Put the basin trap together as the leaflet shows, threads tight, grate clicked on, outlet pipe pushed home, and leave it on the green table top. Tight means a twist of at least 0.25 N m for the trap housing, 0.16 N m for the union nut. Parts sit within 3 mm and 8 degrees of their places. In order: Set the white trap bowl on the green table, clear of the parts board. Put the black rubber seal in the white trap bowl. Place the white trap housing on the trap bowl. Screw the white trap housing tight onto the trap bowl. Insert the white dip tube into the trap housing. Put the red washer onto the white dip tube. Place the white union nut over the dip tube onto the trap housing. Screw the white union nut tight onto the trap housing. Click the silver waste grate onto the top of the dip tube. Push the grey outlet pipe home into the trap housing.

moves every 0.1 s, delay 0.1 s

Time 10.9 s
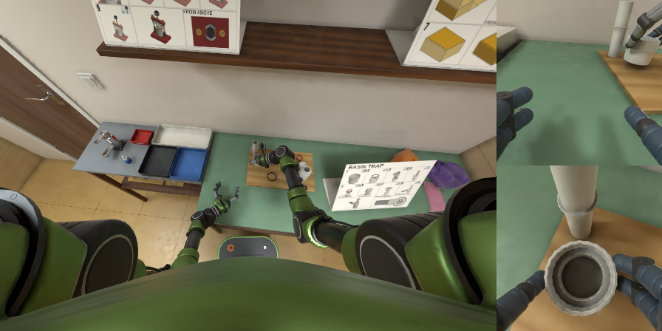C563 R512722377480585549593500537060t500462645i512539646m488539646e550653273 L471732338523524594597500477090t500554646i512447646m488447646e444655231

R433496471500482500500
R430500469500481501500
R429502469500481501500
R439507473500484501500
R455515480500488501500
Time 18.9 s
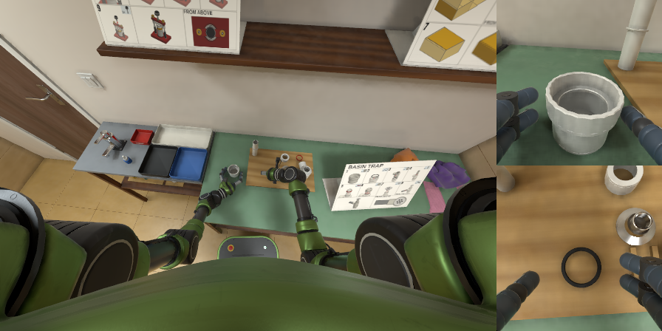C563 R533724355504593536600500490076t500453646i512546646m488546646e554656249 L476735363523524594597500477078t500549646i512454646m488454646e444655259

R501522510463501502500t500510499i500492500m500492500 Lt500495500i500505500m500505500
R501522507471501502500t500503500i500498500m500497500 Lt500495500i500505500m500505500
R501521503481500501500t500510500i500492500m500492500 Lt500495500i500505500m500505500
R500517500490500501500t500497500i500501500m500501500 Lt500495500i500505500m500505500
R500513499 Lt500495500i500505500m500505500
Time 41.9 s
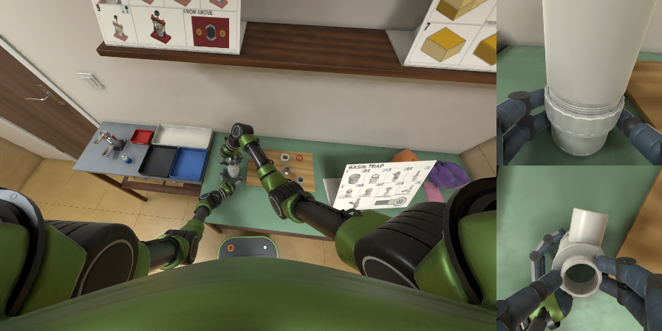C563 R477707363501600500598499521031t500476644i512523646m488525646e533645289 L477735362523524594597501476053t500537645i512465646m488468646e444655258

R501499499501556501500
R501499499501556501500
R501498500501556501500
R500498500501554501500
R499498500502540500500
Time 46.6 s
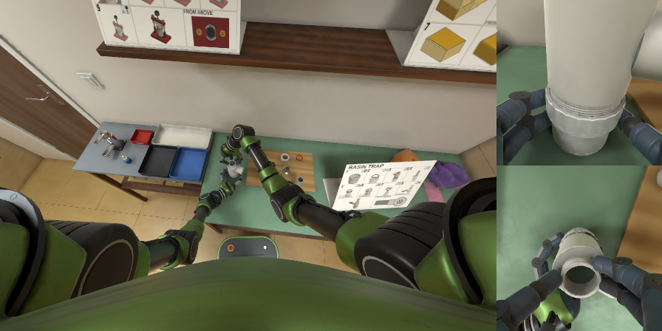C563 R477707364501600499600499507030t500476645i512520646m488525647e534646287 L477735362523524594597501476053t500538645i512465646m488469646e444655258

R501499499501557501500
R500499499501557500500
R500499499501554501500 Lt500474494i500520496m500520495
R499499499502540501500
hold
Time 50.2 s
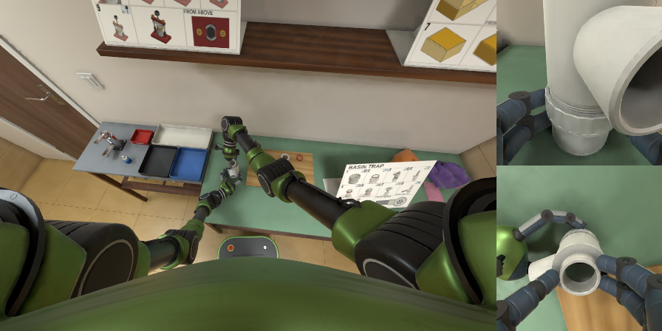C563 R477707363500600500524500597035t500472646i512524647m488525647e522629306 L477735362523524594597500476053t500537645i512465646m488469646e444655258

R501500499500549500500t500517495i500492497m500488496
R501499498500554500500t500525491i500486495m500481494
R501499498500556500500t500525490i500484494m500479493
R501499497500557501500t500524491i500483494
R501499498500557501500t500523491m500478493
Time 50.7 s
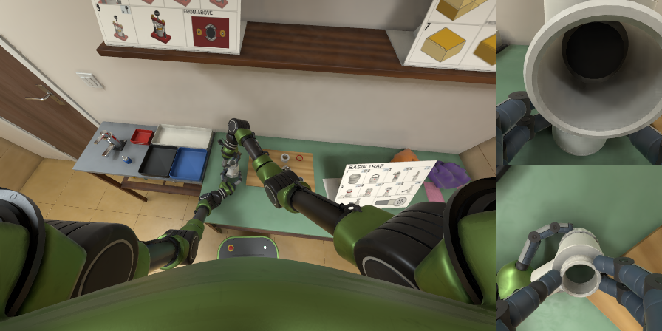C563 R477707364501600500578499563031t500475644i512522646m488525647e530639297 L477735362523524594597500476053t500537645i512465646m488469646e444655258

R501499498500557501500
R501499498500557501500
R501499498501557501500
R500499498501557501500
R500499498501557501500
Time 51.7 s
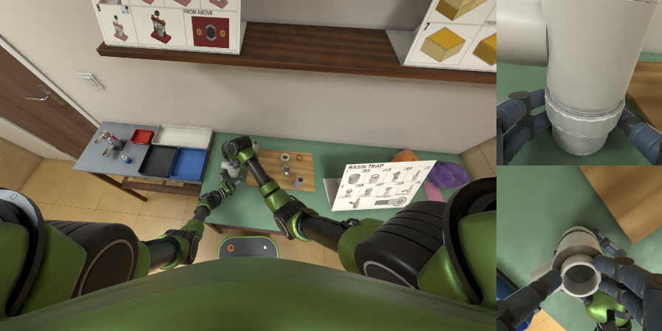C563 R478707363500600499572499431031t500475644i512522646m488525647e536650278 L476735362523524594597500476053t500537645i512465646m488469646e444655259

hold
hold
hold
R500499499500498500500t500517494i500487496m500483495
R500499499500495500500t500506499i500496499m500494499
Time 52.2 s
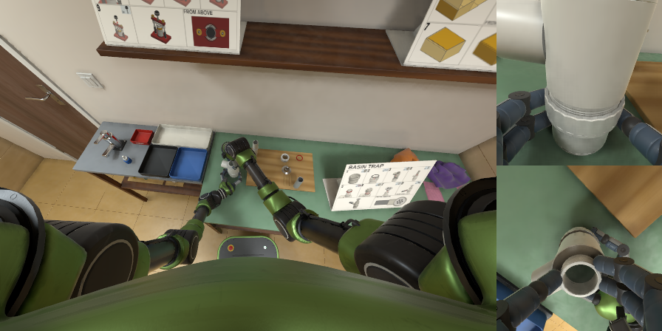C563 R477707363500600500568500427031t500475644i512522646m488525647e536650278 L476735362523524594597500476053t500537645i512465646m488469646e444655259

R500499499500489500500t500499500i500501500m500501500
R501499499500480501500t500498500i500502500m500502500
R501500498499463500500t500497500i500503500m500503500
R501500498499446500500t500497500i500503500m500504500
R500499499500433500500t500497500i500503500
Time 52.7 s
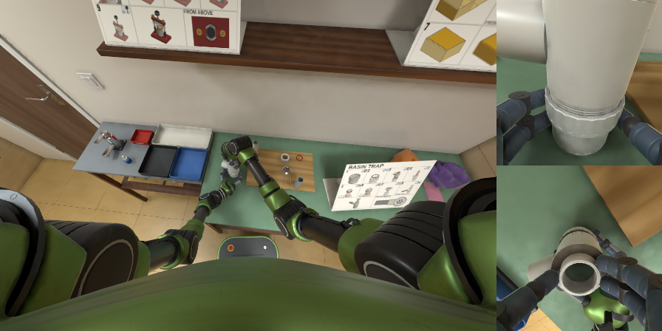C563 R477707363501600499588498453039t500471645i512526646m488528647e536649280 L477735362523524594597500477053t500537645i512465646m488469646e444655259

R500499500500427501500
R499498500500424502500
R499498500499424502500i500503500
R499498499499424502500
R500498499499424501500
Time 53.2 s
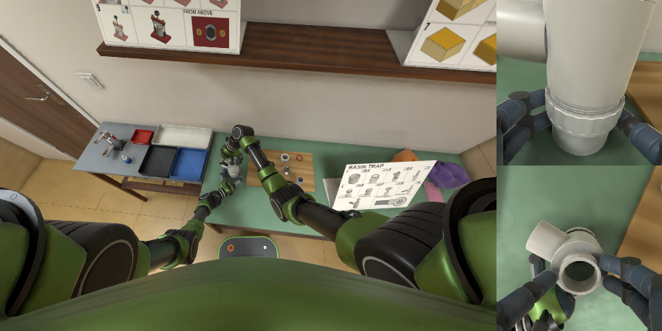C563 R477707363501600501587499549043t500469645i512529647m488530647e531641295 L477735362523524594597500477053t500537645i512465646m488469646e444655258

R500498499499424500500
R500498498498428500500
R500497497498447500500
R500497497498469500500
hold
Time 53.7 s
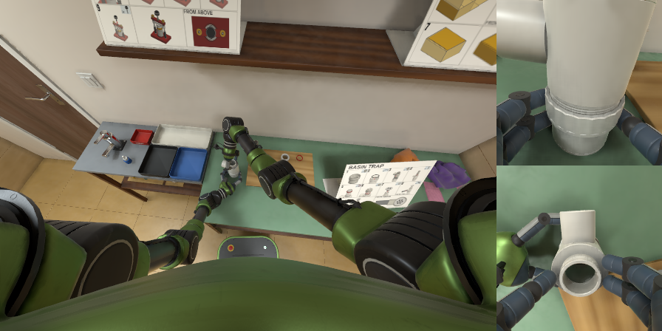C563 R477707363500600500521500598044t500469645i512530647m488530647e522629307 L477735362523524594597500477053t500537645i512465646m488469646e444655258

hold
hold
hold
R501500499500501500500t500503500i500496500m500495499
R501500499501502500500t500504500i500495500m500494499
R501499499501505500500t500504501i500495500m500494500
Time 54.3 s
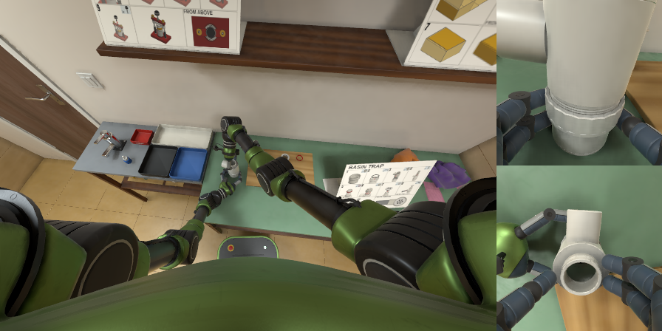C563 R477707363500600499518501598041t500471645i512528647m488528647e521628308 L477735362523524594597500477053t500537645i512465646m488469646e444655258

R501499499500509500500t500504501i500495500m500495500
R501499499500523500500t500504500i500495500m500501500
R501500499500537500500t500499500i500495500m500501500
R501500499500549500500t500509497i500494498m500492498
R501500498500554500500t500518494i500489496m500485496
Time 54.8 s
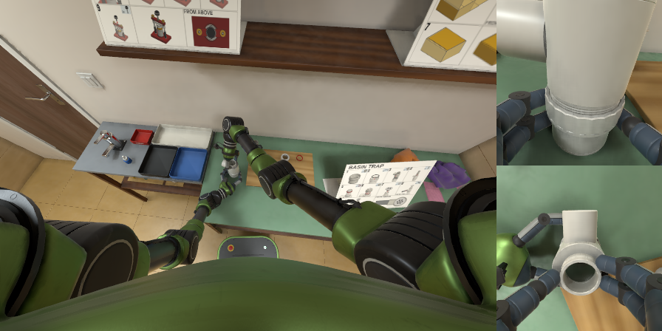C563 R477707363500600500543500590035t500473646i512523647m488527647e525633304 L477735362523524594597500476053t500537645i512465646m488469646e444655258

R501499498500556500500t500526490i500484494m500479493
R501499498500557501500
R501499498500558501500i500483494m500479493
R501499499500558501500
R501499499500557501500
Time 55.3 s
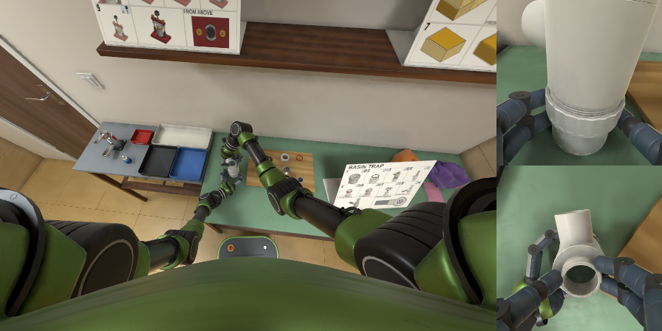C563 R477707363501600500593499537030t500476645i512522646m488526647e532643292 L477735362523524594597501476053t500537645i512465646m488469646e444655258

R501499499501557501500
R501499499501557501500
R500499499501557501500
R500499499501557500500
R500499499501554500500
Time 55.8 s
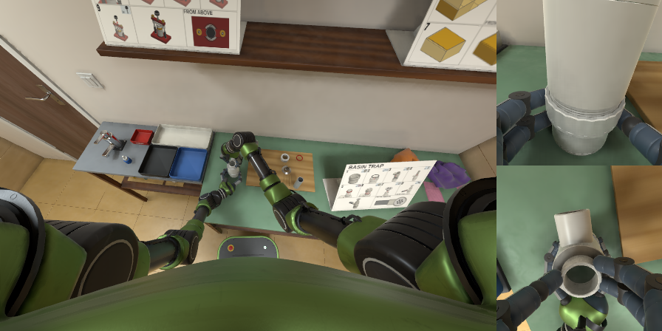C563 R477707364500600499592499462030t500476645i512522646m488526647e536649281 L477735362523524594597500476053t500537645i512465646m488469646e444655259

R500499499502540500500
hold
R499499500501510500500
R500499500
Rt500517494i500488496m500483495
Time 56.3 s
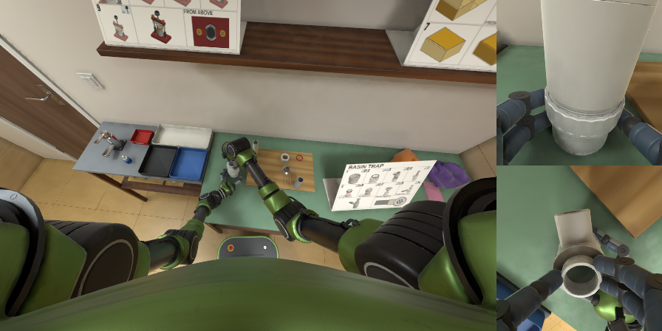C563 R477707364500600500568500427030t500476645i512522646m488526647e536650278 L476735362523524594597500476053t500537645i512465646m488469646e444655259

Rt500518494i500487496m500482495
Rt500515495i500489497m500485496
R500499499501498500500t500505499i500496499m500495499
R500499499501495500500t500499500i500501500m500501500 Lt500474493i500520496m500520495
R500499499501489501500t500498500i500502500m500502500
R500499498500480501500t500497500i500503500m500503500
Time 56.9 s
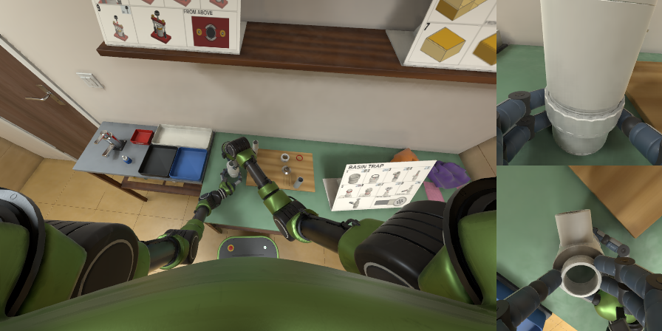C563 R477707364500600500570500429034t500474645i512523646m488527647e536650278 L476735362523524594597500477053t500537645i512465646m488469646e444655259

R501500498500463500500t500496500i500504500m500504500
R501500498500446500500m500503500
R500499499500433500500
R500499500500427501500i500502500
R499498500500425502500i500501500
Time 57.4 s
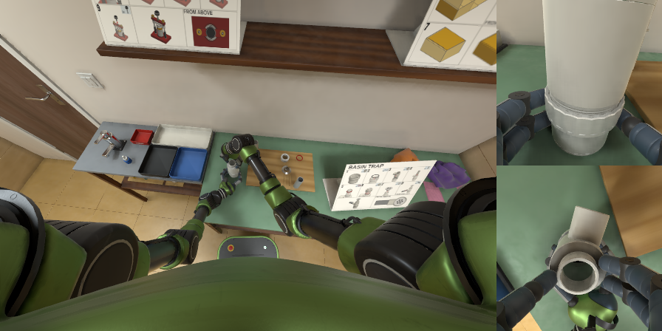C563 R478708363501600500598499480042t500470645i512528646m488531647e535647285 L476735362523524594597500477053t500537645i512465646m488469646e444655259

R499498500500424502500i500502500
R499498499499424501500t500499500
R499498499499424501500
R500498498499424500500i500501500
R500498498499428500500
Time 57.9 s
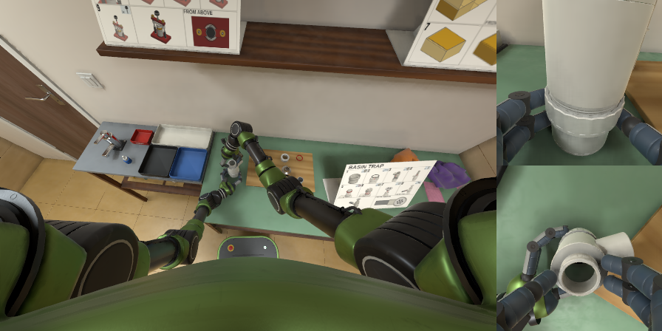C563 R477708363500600501568499573044t500469645i512530646m488531647e527635301 L477735362523524594597500477053t500537645i512465646m488469646e444655258

R500498497499447500500
hold
R501498497
hold
hold
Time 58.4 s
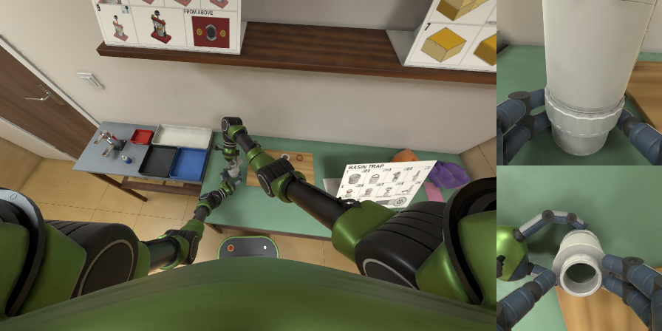C563 R477707363499600500519500598044t500469645i512530646m488531647e522628307 L477735362523524594597500477053t500537645i512465646m488469646e444655258

hold
Rt500503500i500496500m500495499
R501499499500502500500t500504500
R501499499500504500500i500496501m500495500
R501499499500509500500t500504500i500496500m500496500
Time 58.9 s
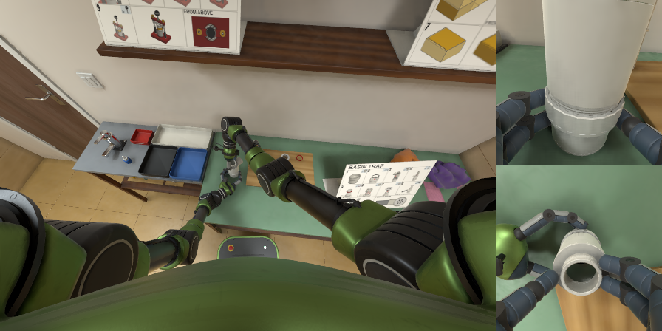C563 R477707363500600500520500598037t500472645i512527647m488527646e522628307 L477735362523524594597500477053t500537645i512465646m488469646e444655258

R501500499500523500500t500504500i500495500m500496500
R501500499500537500500t500499501i500494500m500501500
R501500500500549500500t500504499i500497499m500496499
R501500499500554500500t500514496i500491497m500489497
R501499498500556501500t500523491i500486495m500482495
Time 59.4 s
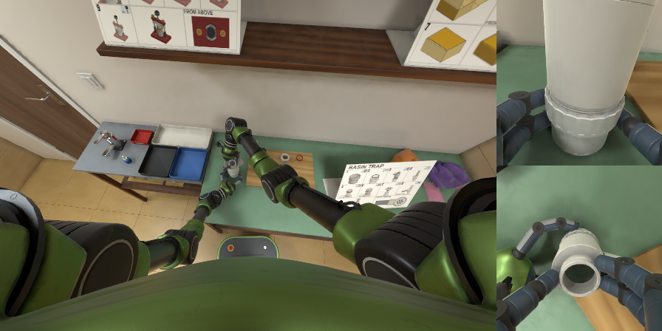C563 R477707363500600500562500579033t500474645i512523646m488526646e527635302 L477735362523524594597500476053t500537645i512465646m488469646e444655258

R501499498500557501500t500524490i500484494m500480494
R501499499500557501500i500483494m500479493
R500499499500557501500
R500499499500557501500
R500499499501557501500i500483494
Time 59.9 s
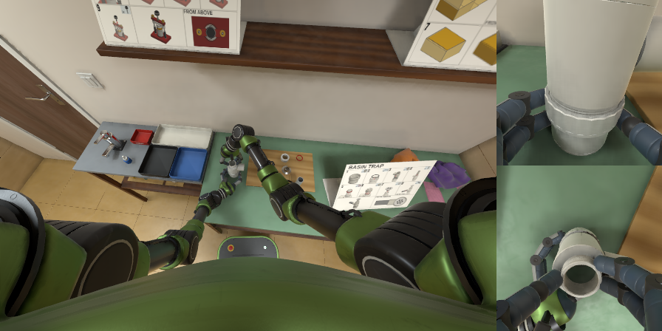C563 R477708364500600499599500514031t500476644i512522646m488526646e533644289 L477735362523524594597501476053t500537645i512465646m488469646e444655258

R501499499501557501500
R501499499501557501500
R500499499501557500500
R500499500501554500500
R499498500502540500500
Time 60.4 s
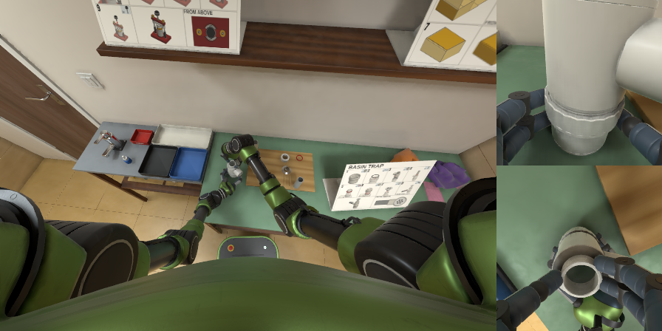C563 R477708364500600499582499442030t500476644i512522646m488526646e536649280 L476735362523524594597500476053t500537645i512465646m488469646e444655259

hold
hold
Rt500520493i500485495m500480494
Rt500515496i500488497m500484496
Rt500518494i500486496m500482495
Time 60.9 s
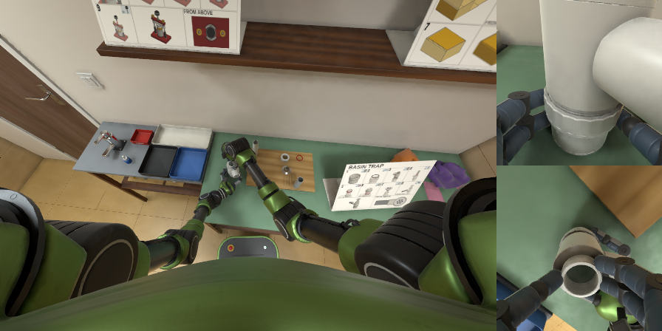C563 R477708364500600500568500427031t500476644i512522646m488526646e536650278 L476735362523524594597500476053t500537645i512464646m488468646e444655259

Rt500520492i500485495m500480494
Rt500523491i500483494m500479493
hold
Rt500517494i500487496m500483495
Rt500515495i500489496m500484495
hold
Ri500488497
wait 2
R500499499500498501500t500508498i500494498m500492498
R500499499500495501500t500500499i500500499m500499500
R500499499500489500500t500499500i500501500m500501500
R500499499500480500500t500498500i500502500m500503500
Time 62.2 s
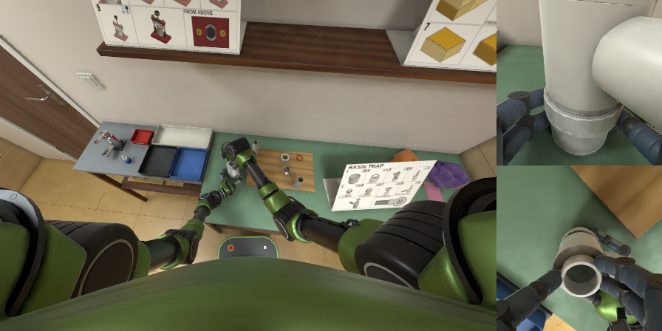C563 R477707364500600500570500429034t500474645i512524646m488527647e536650278 L476735362523524594597500477053t500537645i512464646m488468646e444655259

R501499499500463500500t500497500i500503500m500504500
R501499498500446500500t500497500i500503500
R500499498500434500500m500501500
R500499499499427501500t500498500i500503500
R499499499499425501500
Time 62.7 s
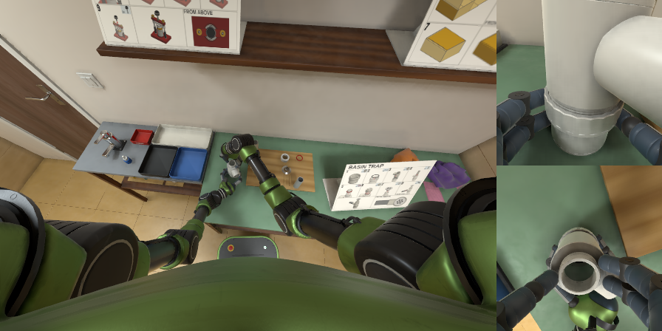C563 R477708363501600500598499480041t500471645i512527646m488530647e535647285 L477735362523524594597500477053t500537645i512464646m488468646e444655259

R499498500499424501500i500502500
R499499499499424501500t500499501
R500498499499424501500i500501500
R501498498498424501500
R501498497498428500500
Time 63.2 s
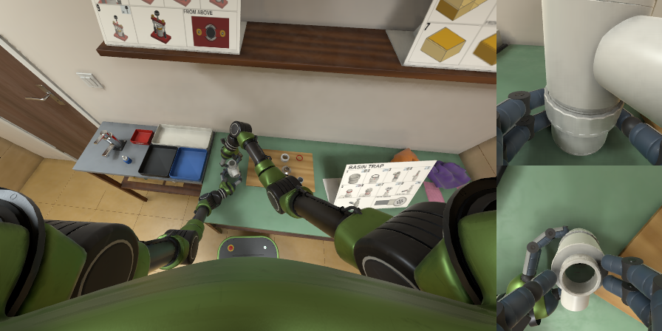C563 R477708364500600501568499573044t500469645i512530646m488530647e527635301 L477735362523524594597500477053t500537645i512464646m488468646e444655258

R501498497498447500500
hold
R501498497
hold
Rt500499500
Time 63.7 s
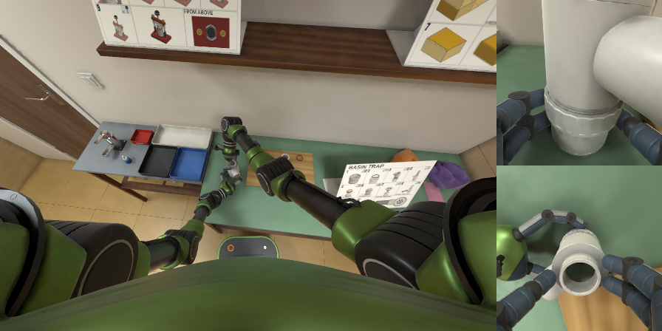C563 R477707363500600499519501598044t500469646i512530646m488530647e521628308 L477735362523524594597500477053t500537645i512464647m488468646e444655258

hold
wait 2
Rt500505500i500495500m500495500
R501499499501502500500
R501499499500504500500t500505500i500495500m500495500
R501499499500509500500t500505500i500495500m500495500
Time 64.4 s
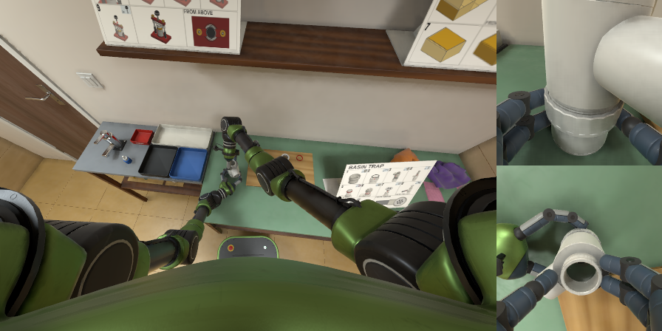C563 R477707363500600500519500598037t500472646i512526646m488527647e521628308 L477735362523524594597500477053t500537645i512464646m488468646e444655258

R501500499500523500500t500502500i500495500m500499500
R501500499500537500500i500499500m500499500
R501500499501549500500t500510497i500494498m500492498
R501500499500554500500t500520493i500487496m500484495
R501499499500556501500t500525490i500482494m500479493
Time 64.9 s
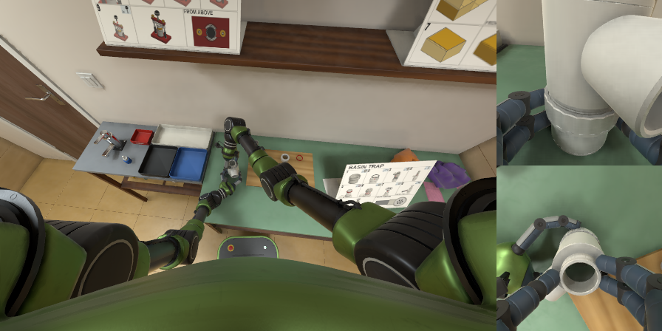C563 R477708363501600500556500583033t500474645i512524646m488525647e527635302 L477735362523524594597500476053t500537645i512464647m488468646e444655258

R500499499500557501500i500482494m500480493
R500499499500557501500i500481494m500479493
R500499499500557501500
R501499499501557501500
R501499499501557501500
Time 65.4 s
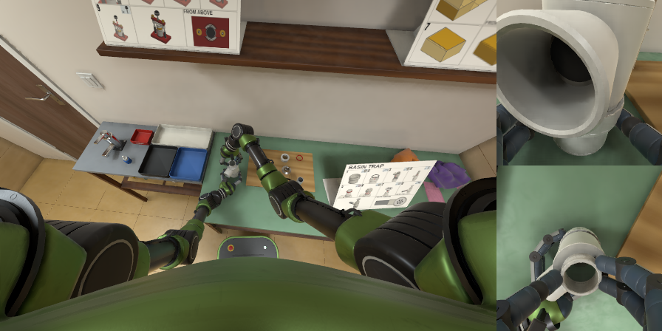C563 R477708363501600499598500522031t500476645i512523646m488525647e533644289 L477735362523524594597500476053t500537645i512464647m488468646e444655258

R501499499501557501500
R500499499501557501500
R500499499501556500500
R500499499501554500500
R500499499501539500500
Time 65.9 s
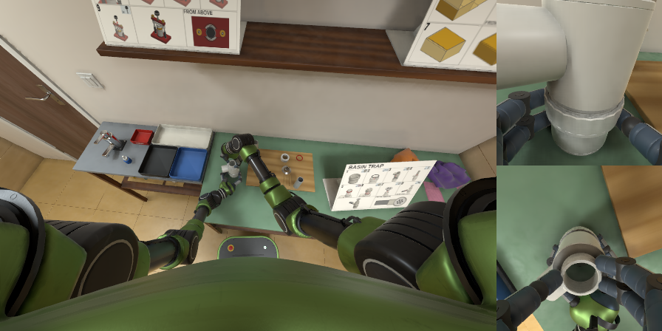C563 R477708364500600499585499448031t500476645i512523646m488525647e536649280 L477735362523524594597500476053t500537645i512464646m488468646e444655259

R500499500502523501500
hold
R500499500501503500500
hold
hold
